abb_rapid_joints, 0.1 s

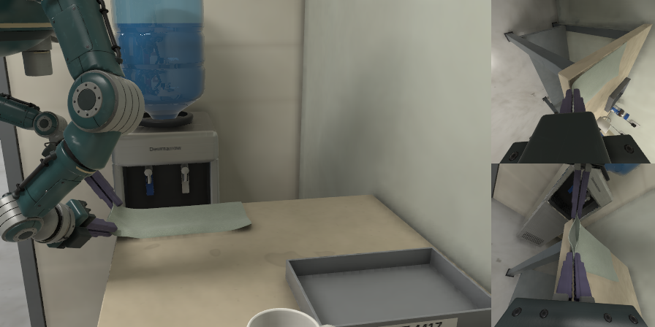R joints -6 41 -108 83 -83 -82 -96, 100 -166 24, 85 23 -47, 52 -52 68, 3. L joints 11 24 -70 91 42 -30 84, 193 -72 25, 12 -72 -69, 54 -54 65, 3. Torso joints 753. Camera -412 -857 409, 78 55 -30, 58 -81 0
T_ROB_R: MoveAbsJ [-6.3,41.1,-107.8,82.9,-83.1,-81.9,-96.1], vmax, fine, tool0;
T_ROB_R: g_MoveTo 2.6;
T_ROB_L: MoveAbsJ [10.7,23.6,-69.8,91.0,42.4,-29.7,84.5], vmax, fine, tool0;
T_ROB_L: g_MoveTo 2.6;
Set_torso [753.3];

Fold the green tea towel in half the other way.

T_ROB_R: MoveAbsJ [-4.4,47.1,-108.9,92.5,-83.2,-78.9,-95.7], vmax, fine, tool0;
T_ROB_R: g_MoveTo 3.2;
T_ROB_L: MoveAbsJ [12.6,21.5,-67.1,96.0,39.5,-44.2,92.0], vmax, fine, tool0;
T_ROB_L: g_MoveTo 2.2;
